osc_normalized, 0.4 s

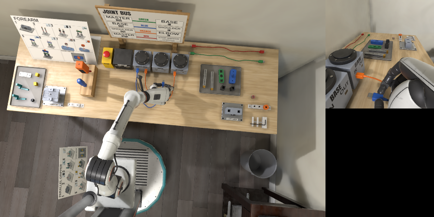R 655 -260 842, 54 -9 -84, -14 -99 1, 1, tips 24 50 154, 26 81 157, 9 64 89, -15 61 79, -31 60 72. Base. Camera 319 -272 2205, 14 1 -99, 5 -100 0

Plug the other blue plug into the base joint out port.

[0.090, -0.008, -0.006, -0.006, 0.004, 0.016, 1.00, 0.000, 0.000, 0.000, 0.000, 0.000, 0.000, 0.000, 0.000, 0.000, 0.000, 0.000, 0.000, 0.000, 0.000, 0.000, 0.000, 0.000, 0.000]
